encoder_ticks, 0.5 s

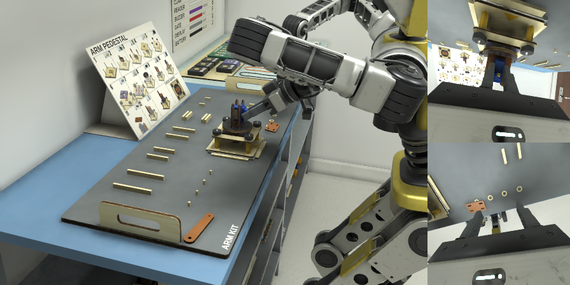R joints 123 59 -123 129 -87 74 68, 364 -225 105, 13 -1 -99, -3 -100 0, 73. L joints 107 8 -113 130 -134 96 129, 400 16 119, 80 3 -59, -4 100 0, 19. Torso joints 360. Base. Camera 97 1110 588, 31 -84 -44, -94 -35 1
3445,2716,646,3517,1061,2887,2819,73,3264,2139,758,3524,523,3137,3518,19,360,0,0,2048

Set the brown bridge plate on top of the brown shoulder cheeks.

3440,2703,650,3517,1061,2883,2833,73,3267,2136,768,3534,534,3150,3523,34,360,0,0,2048
